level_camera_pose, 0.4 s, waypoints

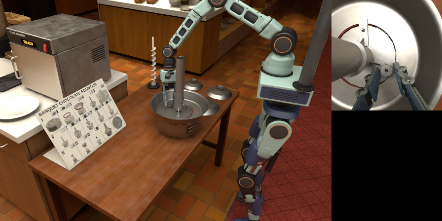R 32 782 1292, 3 97 -22, -99 0 -13, 31. Base. Camera 923, 1 54 84, 100 -1 0
R508695573503597478401500487031 B500500500

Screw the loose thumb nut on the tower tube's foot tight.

R507695573513597481418500443031
